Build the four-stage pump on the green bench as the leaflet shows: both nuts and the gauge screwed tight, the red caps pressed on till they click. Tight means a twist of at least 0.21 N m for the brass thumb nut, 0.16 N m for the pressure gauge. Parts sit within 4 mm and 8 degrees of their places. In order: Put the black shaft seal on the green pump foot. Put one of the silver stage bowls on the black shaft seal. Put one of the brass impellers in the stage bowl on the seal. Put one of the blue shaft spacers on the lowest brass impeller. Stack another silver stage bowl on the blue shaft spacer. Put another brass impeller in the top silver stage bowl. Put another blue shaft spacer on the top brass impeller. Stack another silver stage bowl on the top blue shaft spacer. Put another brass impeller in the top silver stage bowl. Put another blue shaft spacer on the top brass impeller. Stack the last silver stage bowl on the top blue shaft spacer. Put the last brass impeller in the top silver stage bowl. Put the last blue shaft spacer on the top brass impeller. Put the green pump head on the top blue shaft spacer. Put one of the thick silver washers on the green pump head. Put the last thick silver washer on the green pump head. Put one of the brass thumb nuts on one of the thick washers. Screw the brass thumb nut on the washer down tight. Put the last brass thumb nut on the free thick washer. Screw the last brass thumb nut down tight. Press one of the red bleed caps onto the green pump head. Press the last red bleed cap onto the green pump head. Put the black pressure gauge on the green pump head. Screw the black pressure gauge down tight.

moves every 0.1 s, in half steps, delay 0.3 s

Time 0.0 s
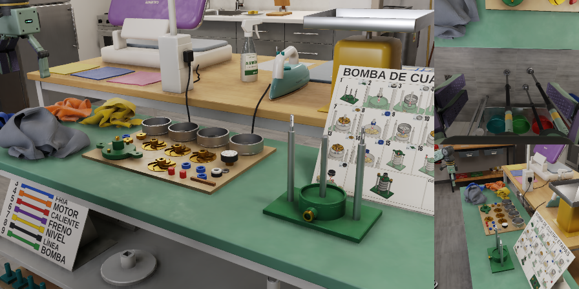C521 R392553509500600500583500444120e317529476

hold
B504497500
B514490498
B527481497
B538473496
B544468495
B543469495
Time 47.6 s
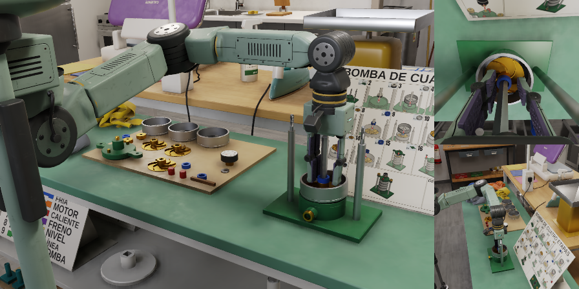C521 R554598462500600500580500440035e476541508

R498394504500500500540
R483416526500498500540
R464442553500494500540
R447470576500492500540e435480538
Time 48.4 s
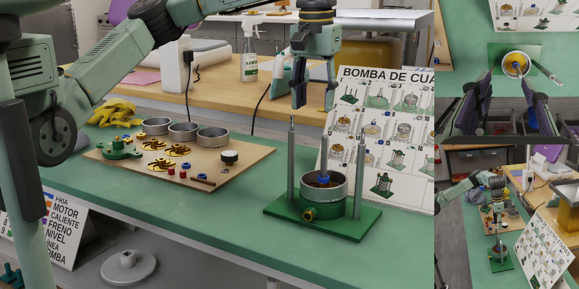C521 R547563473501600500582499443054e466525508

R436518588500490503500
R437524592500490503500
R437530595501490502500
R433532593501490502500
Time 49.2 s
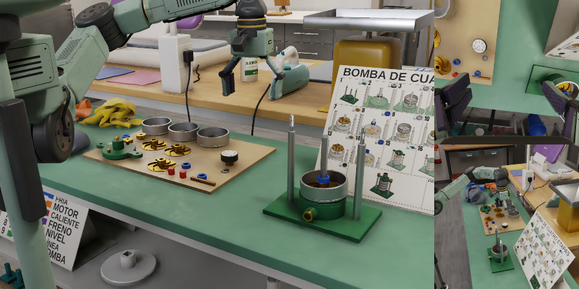C521 R521569509501600500589499455110e432531524

R435526587500490500500e439516503
R433526591500490500500e442514501
R433528591501490502500
R435532589501490502500
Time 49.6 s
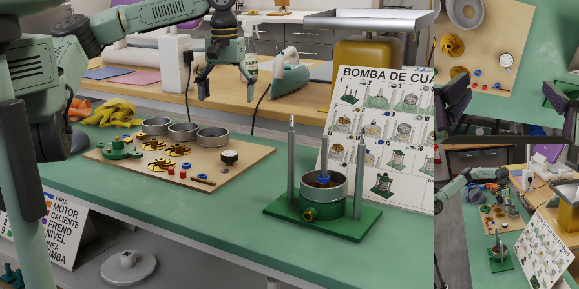C521 R504577530501600500593499462110e416537527

R436530585501490502500
R435528587500490500500
R435526587500490500500
R436524588501490502500
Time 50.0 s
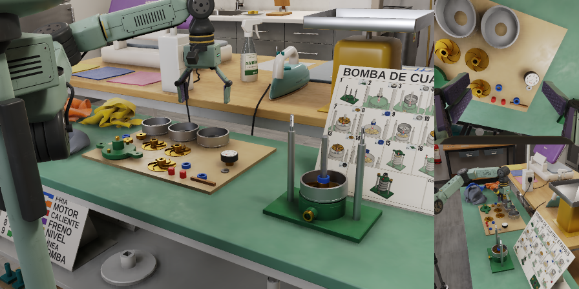C521 R490583549500600500595499469110e404541527

R438522590501490502500
R435526589501490502500
R432530589503490500500
R432530586503490500500
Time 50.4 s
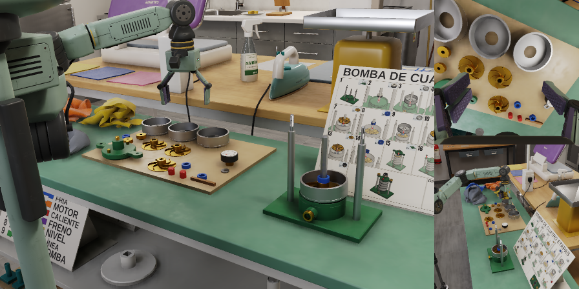C521 R476589568500600499597499476110e397546527

R434526585503490500500
R441528581503492500500
R450532570501492502500
R472540544
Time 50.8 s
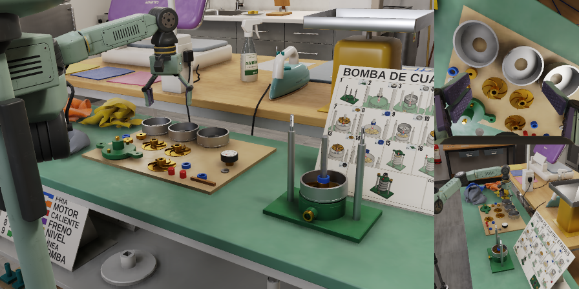C521 R463594584500600499598500483110e395549527

R490544519
R502528506
R503510500
hold
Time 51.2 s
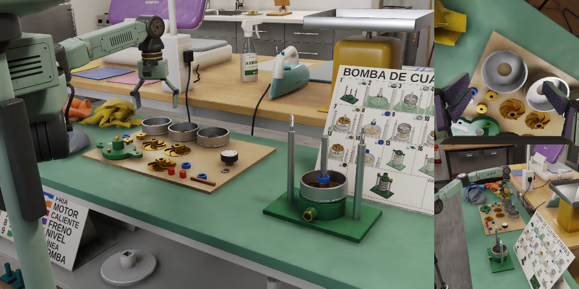C521 R450602601500600499599500489110e398553529

hold
R497514497
R496528495
R496536495
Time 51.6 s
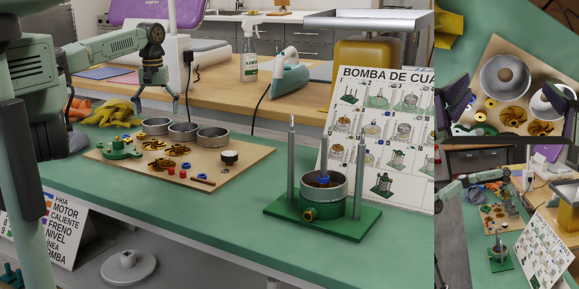C521 R450606601500600500599500489110e398554529

R497534497
R499526498
R500518500
hold
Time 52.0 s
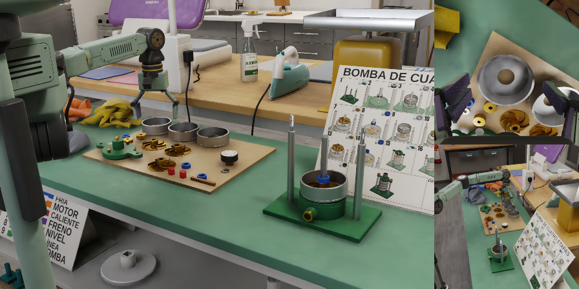C521 R450611601500600500599500489110e396557529

hold
R500500500500500500474
hold
hold
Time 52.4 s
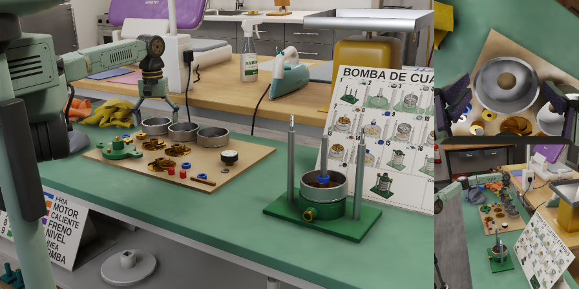C521 R450615601500600500599500489110e396559529

hold
hold
hold
hold
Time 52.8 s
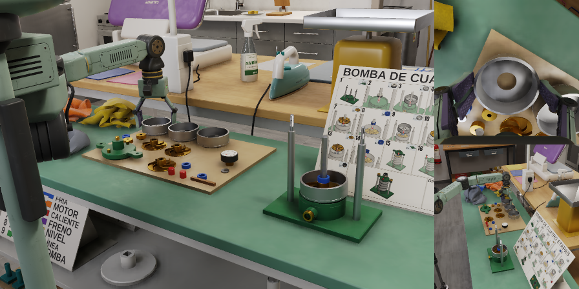C521 R450615601500600500599500489095e396559529

hold
hold
hold
R500478500
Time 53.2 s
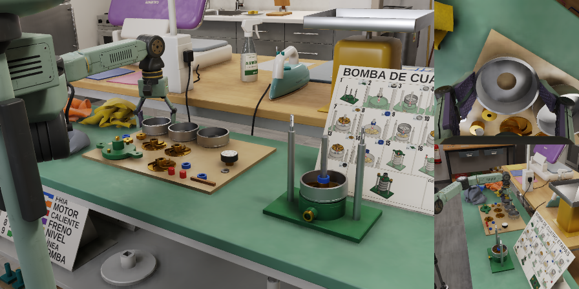C521 R450615601500600500599500489095e396559529

R502454499
R502442499
R502446499
R499470498
